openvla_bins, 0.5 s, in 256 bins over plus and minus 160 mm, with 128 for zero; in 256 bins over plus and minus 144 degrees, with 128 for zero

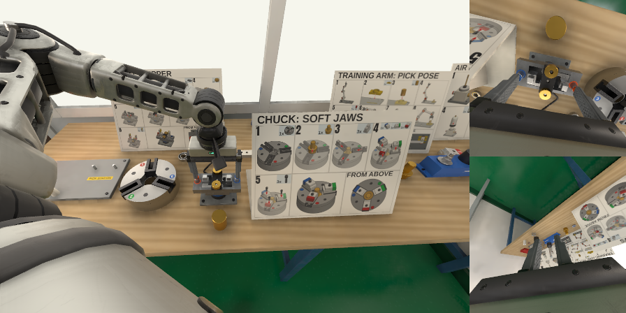R 475 165 72, 27 22 94, -88 -35 34, 26. L -52 49 500, 0 70 72, -100 2 -2, 108. Base. Head 29 46. Camera 497, 0 -70 -72

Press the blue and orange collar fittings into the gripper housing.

128 128 128 128 128 128 61 129 117 120 128 127 127 154 128 128 128 128 128
